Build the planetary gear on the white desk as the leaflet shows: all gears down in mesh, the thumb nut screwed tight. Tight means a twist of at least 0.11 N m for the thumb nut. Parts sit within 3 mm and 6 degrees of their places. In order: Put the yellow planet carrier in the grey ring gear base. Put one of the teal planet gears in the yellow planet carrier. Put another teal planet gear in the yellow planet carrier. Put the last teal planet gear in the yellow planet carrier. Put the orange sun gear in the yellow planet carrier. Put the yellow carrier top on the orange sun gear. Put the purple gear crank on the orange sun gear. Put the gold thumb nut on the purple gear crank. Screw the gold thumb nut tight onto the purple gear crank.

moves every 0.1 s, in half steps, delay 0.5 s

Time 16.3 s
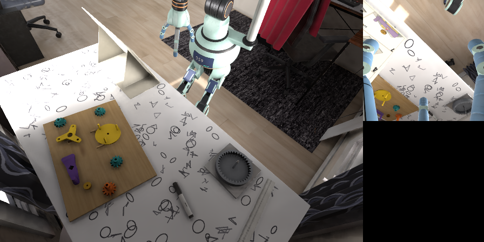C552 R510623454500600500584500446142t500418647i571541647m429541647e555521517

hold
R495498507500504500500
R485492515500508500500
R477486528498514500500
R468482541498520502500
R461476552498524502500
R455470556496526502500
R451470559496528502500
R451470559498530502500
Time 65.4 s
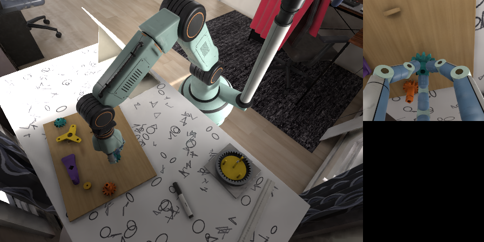C552 R456665335500600500597500476013t500486646i511506646m486508646e510564391

R579494489
R583498490498500500500i482490489
R586500492
R588500494
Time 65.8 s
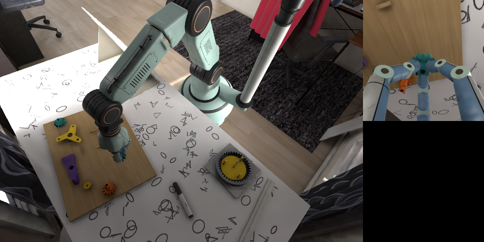C552 R464658334500600500597500476013t500486646i511507646m486508646e515560394

R590500492
R589498488500502498500
R591498489
R591498489
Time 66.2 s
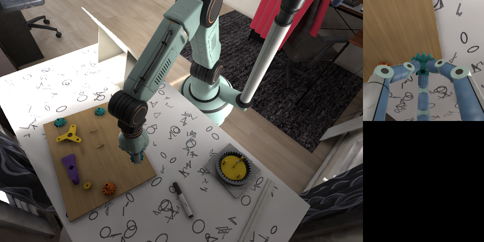C552 R481656331499600500597501476013t500486646i511506646m486508646e523556398

R588500492498500498500
R588500492
R588500494
R588500494
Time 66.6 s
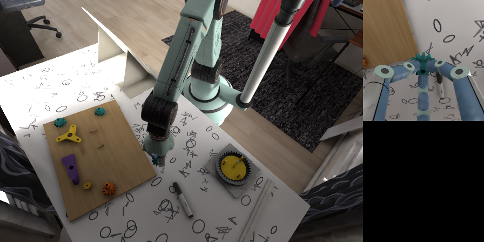C552 R500656330499600499597501476013t500486646i511506646m486508646e528553402

R588500492
R587498490500502498500
R587498490
R587500490
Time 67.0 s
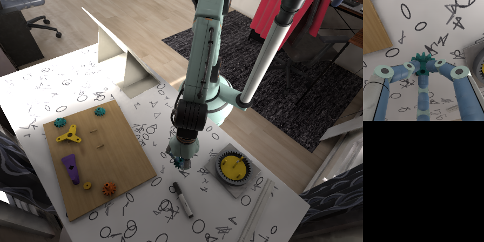C552 R520656328499600498597501475013t500486646i511506646m486508646e532552405

R588500492
R586498494
R584500492498500498500t499515492i482491490m521489487
R582504492
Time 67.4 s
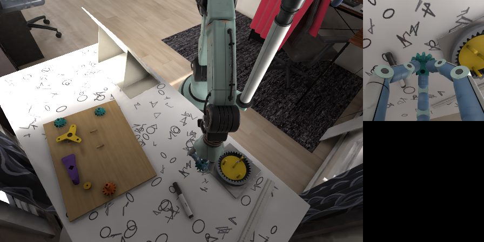C552 R539656326499600498597501475013t500486646i511506646m486508646e534551404

R568514494
R552522495
R532530497
R516530499
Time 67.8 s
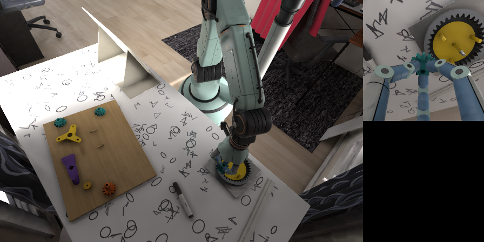C552 R558655325499600498597501474013t500486646i511506646m486508646e537552400

R504520500
hold
R500500500
hold
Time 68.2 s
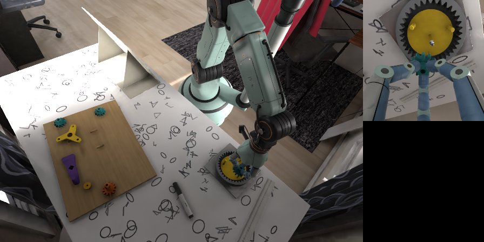C552 R573658323499600497597500474013t500486646i512507646m487508646e542554395

hold
R500502498500502500500
R500504498500502498500
R500506498
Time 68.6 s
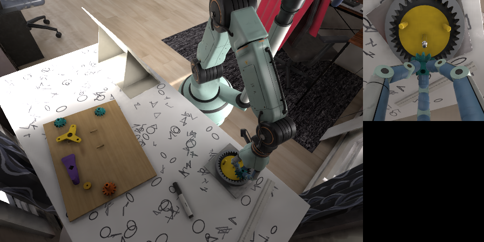C552 R575663323500600497597500474013t500486646i512507646m487508646e543556392

R500506500
R500506500
R500506500
R502506500
R502506500
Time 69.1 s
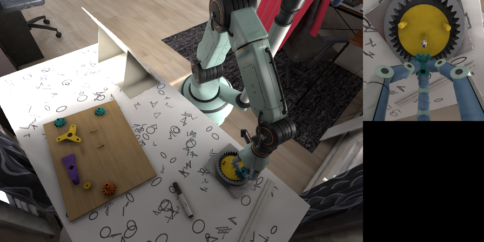C552 R575663323500600497596499474013t500486646i512507646m487508646e543556392

R500508500t499514492i481491488m520487486
R498510500
R498510500
R500510500
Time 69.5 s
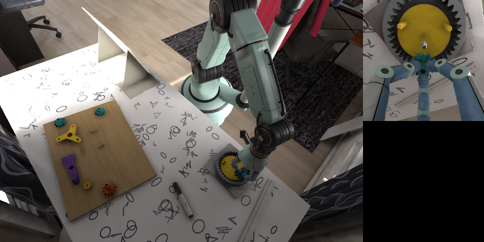C552 R575664323500600497596499474013t500486646i512507646m487508646e543556391

R500508500
R500508500
R500508500
R500510500
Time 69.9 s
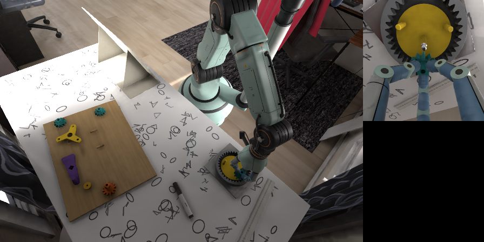C552 R575666323500600497596499474013t500486646i511507646m486508646e543556391

R500510500
R502508500
R502508498t499510496i488495494m515492492
R500510498t499512494i486494492m517491490
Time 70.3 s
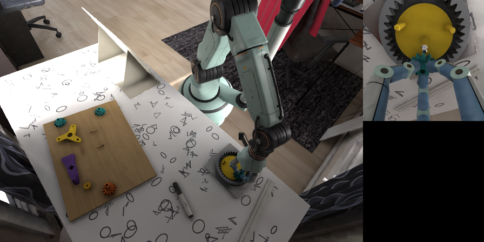C552 R575668323501600497596499474013t500486646i511507646m486507646e544557390

R500498500t499510495i488495494m515492491
Rt499510495
Rt499510495
R500500498t499510495
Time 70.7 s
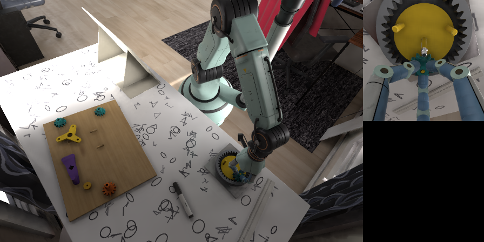C552 R575670323500600497596499474013t500485646i511507646m486507646e544557389

hold
hold
hold
R500500500500498500500
